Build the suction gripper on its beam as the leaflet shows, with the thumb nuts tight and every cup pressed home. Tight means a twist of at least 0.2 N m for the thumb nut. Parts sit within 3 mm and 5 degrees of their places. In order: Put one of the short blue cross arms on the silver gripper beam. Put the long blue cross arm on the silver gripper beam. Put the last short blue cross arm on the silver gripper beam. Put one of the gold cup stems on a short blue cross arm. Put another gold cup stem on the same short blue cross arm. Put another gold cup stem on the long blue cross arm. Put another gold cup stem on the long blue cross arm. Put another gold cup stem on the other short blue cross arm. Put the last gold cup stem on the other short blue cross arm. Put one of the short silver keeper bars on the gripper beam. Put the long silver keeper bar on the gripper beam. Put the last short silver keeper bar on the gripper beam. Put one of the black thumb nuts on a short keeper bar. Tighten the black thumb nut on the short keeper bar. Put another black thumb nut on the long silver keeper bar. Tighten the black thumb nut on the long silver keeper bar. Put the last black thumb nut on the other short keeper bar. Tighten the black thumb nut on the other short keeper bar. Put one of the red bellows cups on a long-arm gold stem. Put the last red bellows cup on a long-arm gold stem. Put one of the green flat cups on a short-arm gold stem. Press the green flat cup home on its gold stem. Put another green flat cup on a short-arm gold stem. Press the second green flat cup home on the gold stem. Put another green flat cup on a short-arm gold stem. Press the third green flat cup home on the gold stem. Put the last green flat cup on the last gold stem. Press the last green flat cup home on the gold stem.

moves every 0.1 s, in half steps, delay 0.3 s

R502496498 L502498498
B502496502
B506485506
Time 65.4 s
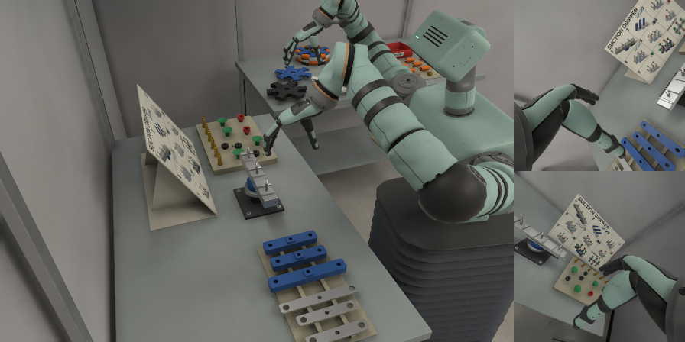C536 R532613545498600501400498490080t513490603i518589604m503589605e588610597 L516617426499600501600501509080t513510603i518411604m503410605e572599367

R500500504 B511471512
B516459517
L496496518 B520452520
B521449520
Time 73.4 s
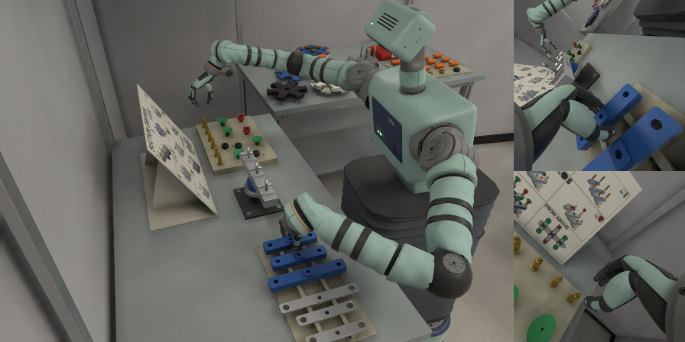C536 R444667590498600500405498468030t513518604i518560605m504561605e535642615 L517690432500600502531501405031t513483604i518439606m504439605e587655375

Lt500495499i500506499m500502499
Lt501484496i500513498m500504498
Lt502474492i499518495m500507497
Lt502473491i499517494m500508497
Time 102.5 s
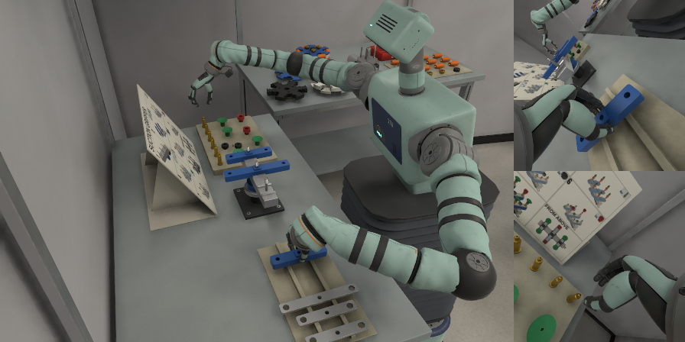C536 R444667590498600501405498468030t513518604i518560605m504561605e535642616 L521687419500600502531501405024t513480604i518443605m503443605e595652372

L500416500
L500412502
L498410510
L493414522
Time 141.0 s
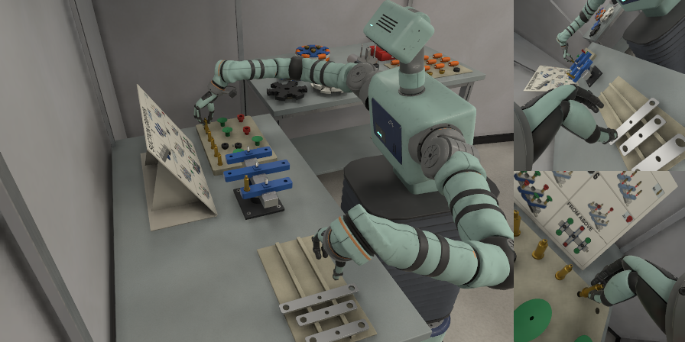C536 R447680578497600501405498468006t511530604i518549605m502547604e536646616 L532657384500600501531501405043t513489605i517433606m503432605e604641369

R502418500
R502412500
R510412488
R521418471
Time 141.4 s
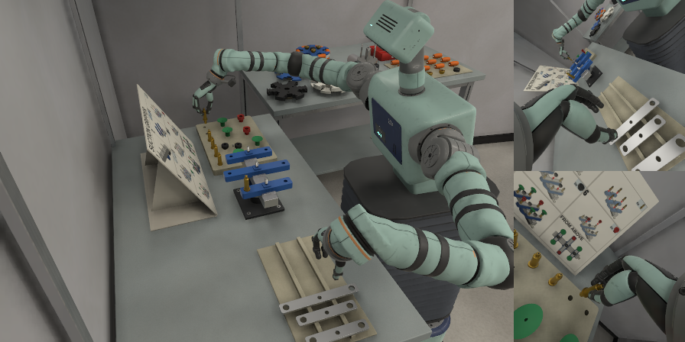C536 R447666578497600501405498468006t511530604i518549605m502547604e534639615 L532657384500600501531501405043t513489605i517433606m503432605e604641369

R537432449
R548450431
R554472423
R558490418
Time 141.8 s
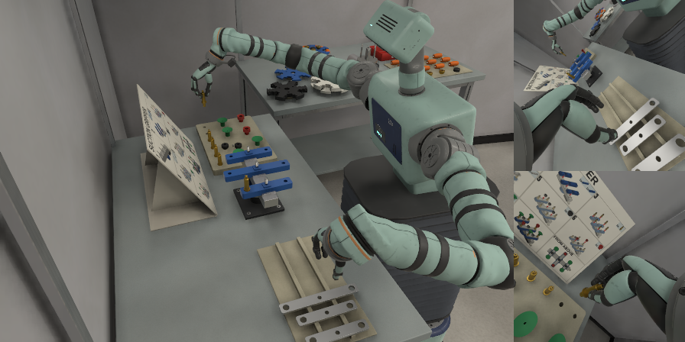C536 R450648573497600501405498468006t511530604i518549605m502547604e532631613 L532657384500600501531501405043t513489605i517433606m503432605e604641369

R558500414498500498500
R556500411
R556498411
R558496410
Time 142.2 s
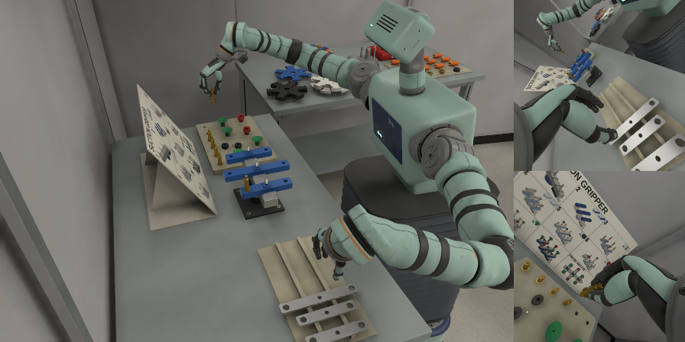C536 R461644556497600501405498468006t511530604i518549605m502547604e531628611 L532657384500600501531501405043t513489605i517433606m503432605e604641369

R558494412
R558492414
R558494416
R556496417
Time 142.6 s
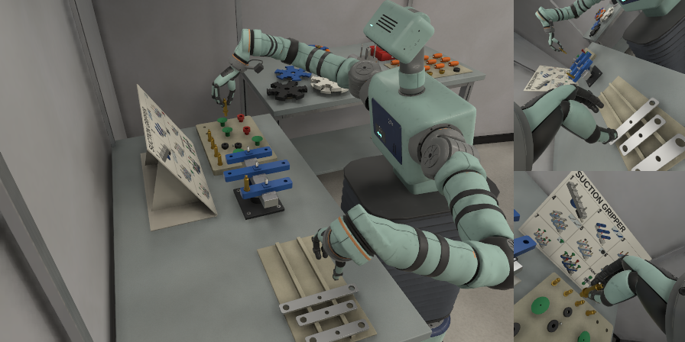C536 R472644538497600501405498468006t511530604i518549605m502547604e527626606 L532657384500600501531501405043t513489605i517433606m503432605e604641369

R554496415500500498500e470482433
R554494415e472482427
R556492415
R556494415
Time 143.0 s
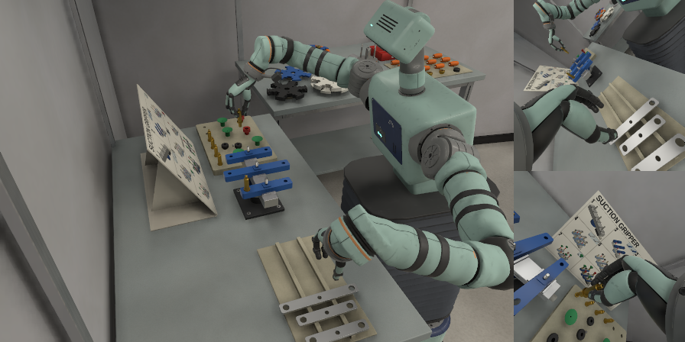C536 R486643517498600501405498468006t511530604i518549605m502547604e519620590 L532658384500600501531501405043t513489605i517433606m503432605e604641369

R554494415498498498500
R554494417
R554494419e498476414
R554494423e502482414
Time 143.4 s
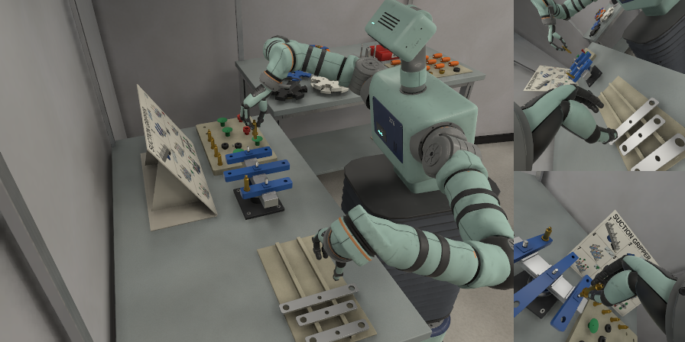C536 R497643497499600502405499468006t511530604i518549605m502547604e516613573 L532658384500600501531501405043t513489605i517433606m503432605e604641369

R550498427e506488418
R546502433e510490426
R535516453498500500500
R523532473
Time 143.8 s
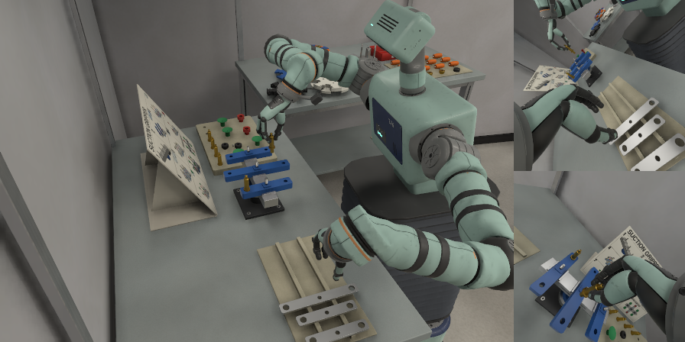C536 R509642478499600501405500468006t511530604i518549605m502547604e516607554 L532658384500600501531501405043t513489605i517433606m503432605e604641369

R512538490
R504532500
R502524504
R502518504
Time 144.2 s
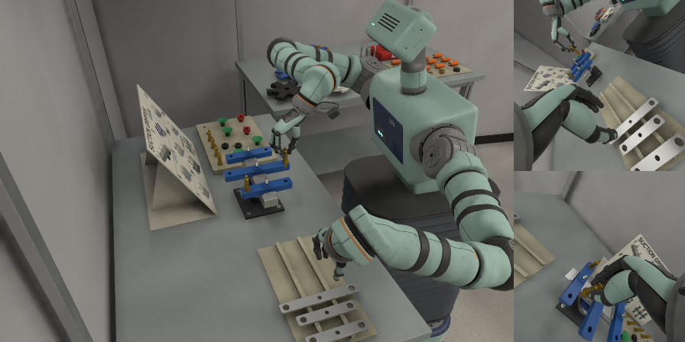C536 R515647469499600501405500468006t511530604i518549605m502547604e517608546 L532657384500600501531501405043t513489605i517433606m503432605e604641369

R502512502
R502508502
hold
hold
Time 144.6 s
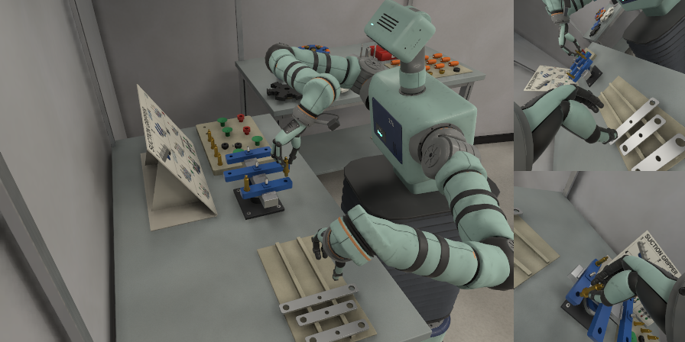C536 R515653469499600501405500468006t511530604i518549605m502547604e516611546 L532657384500600501531501405043t513489605i517433606m503432605e604641369

hold
hold
R502498502
hold
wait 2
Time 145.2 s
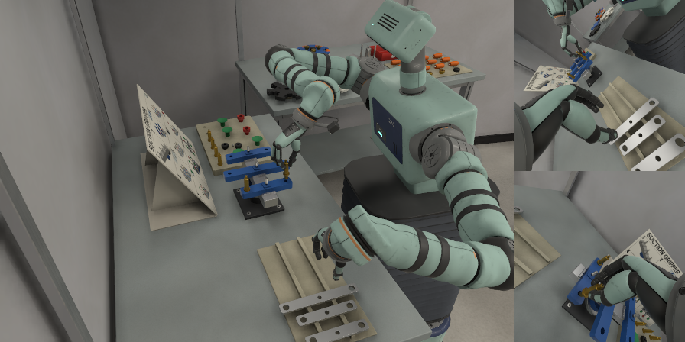C536 R515655468499600501405500468006t511530604i518549605m502547604e516612546 L532657384500600501531501405043t513489605i517433606m503432605e604641369

hold
hold
R502496504
hold
R502496504
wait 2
R502498502
R502498502500500502500
R500500500498500504500
R500500500498500504500
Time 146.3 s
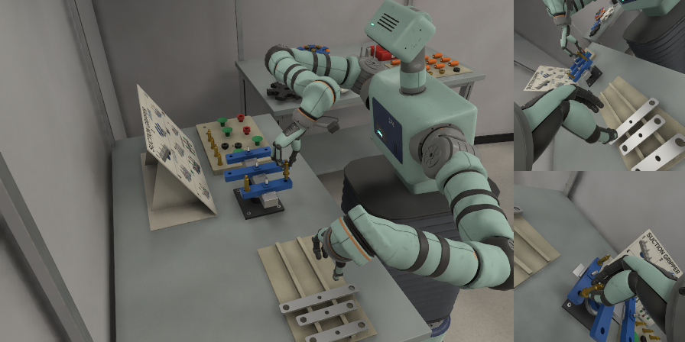C536 R515655469499600501405500468006t511530604i518549605m502547604e516612546 L532657384500600501531501405043t513489605i517433606m503432605e604641369

R502500500
R502498500500500502500
R502498502
hold
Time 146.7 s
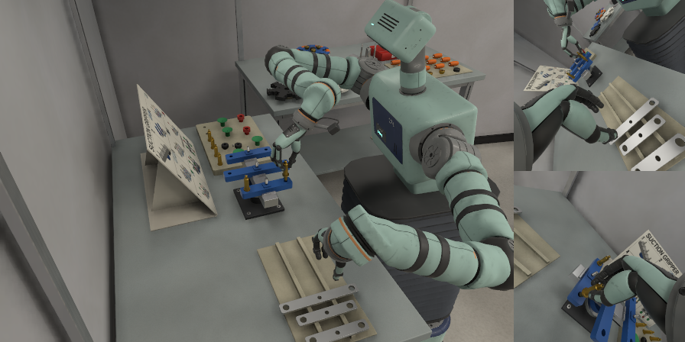C536 R515655468497600500405497468006t511530604i518549605m502547604e516613545 L532657384500600501531501405043t513489605i517433606m503432605e604641369

hold
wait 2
R502498502500500502500
R504500502
R504500502500500502500
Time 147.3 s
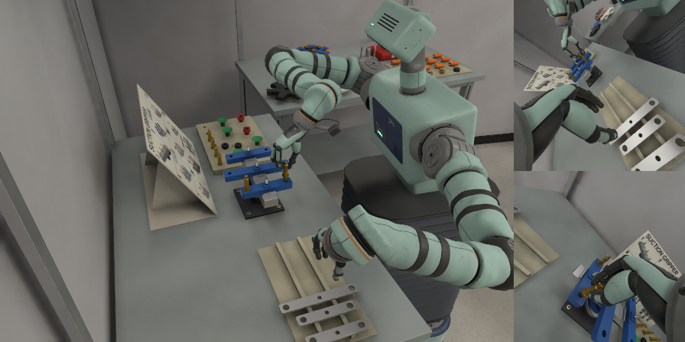C536 R515656468497600500405497468006t511530604i518549605m502547604e516613545 L532657384500600501531501405043t513489605i517433606m503432605e604641369

R504502502
R502504502
R502504502e496516496
R502502502
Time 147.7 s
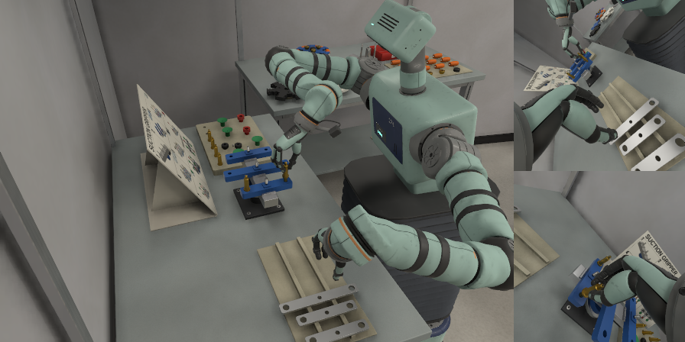C536 R515656468495600500405496468006t511530604i518549605m502547604e516613545 L532657384500600501531501405043t513489605i517433606m503432605e604641369

R502502502
R502498504
hold
hold
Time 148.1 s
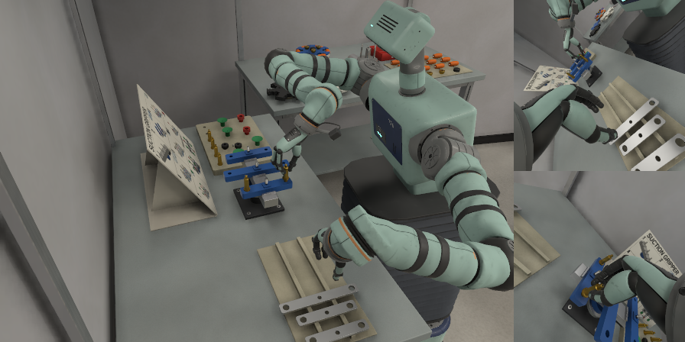C536 R515658468495600500405496468006t511530604i518549605m502547604e516615544 L532657384500600502531501405043t513489605i517433606m503432605e604641369

hold
hold
R500500502
R500502502
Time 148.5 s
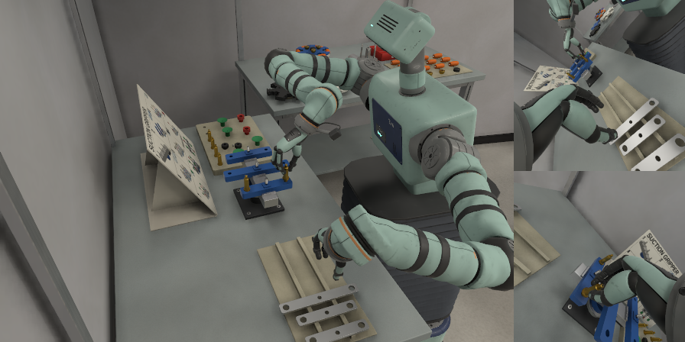C536 R515658468495600500405496468006t511530604i518549605m502547604e516615544 L532657384500600501531501405043t513489605i517433606m503432605e604641369

R502504502500500498500
R502504502
hold
hold
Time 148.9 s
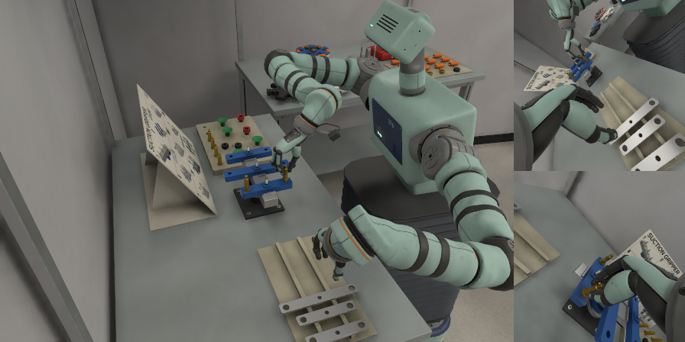C536 R515659468495600500405496468006t511530604i518549605m502547604e515615544 L532657384500600501531501405043t513489605i517433606m503432605e604641369

hold
Rt500501500i499500500m501500500
Rt500501500i500499500m500499500
Rt500499500i500501500m500501500
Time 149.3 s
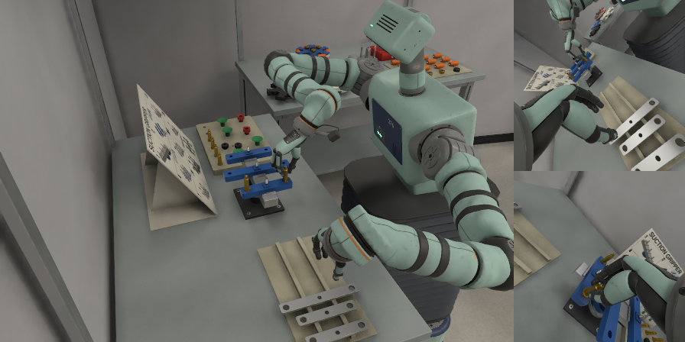C536 R515660468496600501405497468006t511530604i518549605m502547604e515616544 L532657384500600501531501405043t513489605i517433606m503432605e604641369

R502498502t500498500i500501500m499502500
Rt500498500i500503500m500503500
Rt500497500i500503500m500503500
Rt501492500i500508500m500509500
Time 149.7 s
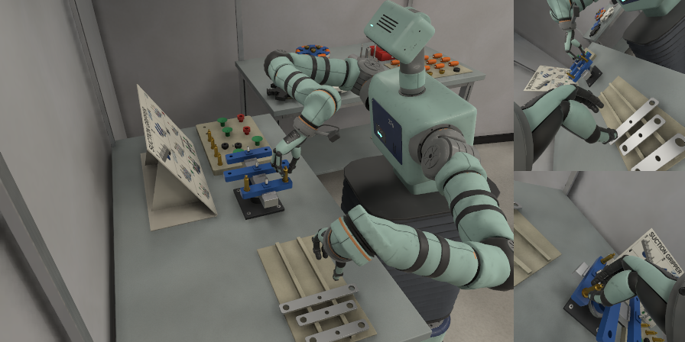C536 R515660468496600501405497468009t511528605i518550606m502549605e515616544 L532657384500600501531501405043t513489605i517433606m503432605e604641369

Ri500507500
Rt501494500m501507501
Rt501497500
hold
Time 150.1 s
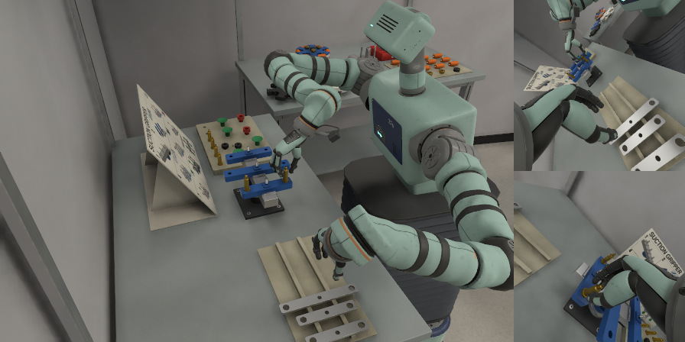C536 R515660468496600501405497468022t511522605i518557606m502556605e515616544 L532657384500600501531501405043t513489605i517433606m503432605e604641369

hold
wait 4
R502490504
R502482504
R502468502
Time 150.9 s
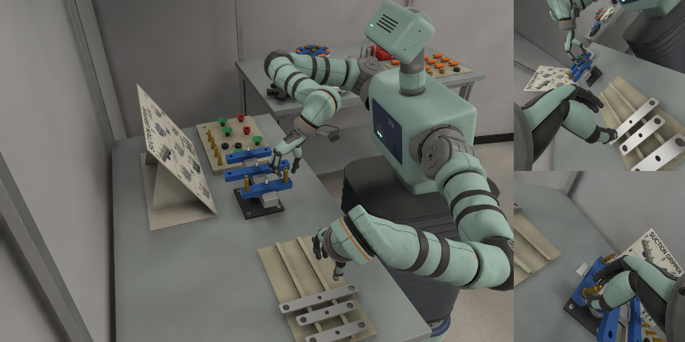C536 R515660468496600501405497468027t512519605i518559606m503559606e515616544 L532657384500600501531501405043t513489605i517433606m503432605e604641369

R502454502
R498442508
R491436520
R475454545e495494544
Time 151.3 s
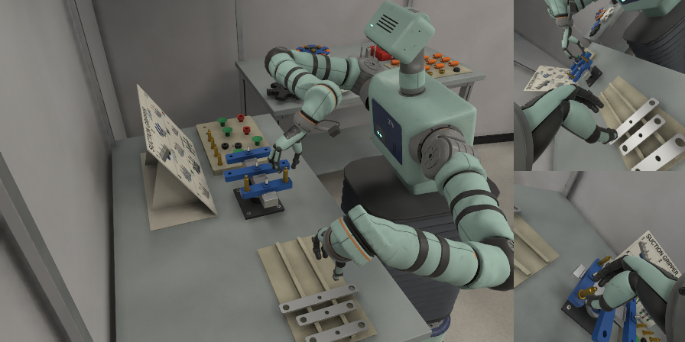C536 R515654468496600500405497468027t512519605i518559606m503559606e516612545 L532657384500600501531501405043t513489605i517433606m503432605e604641369

R458478571e486518568
R446492585
R444500587
R444502587
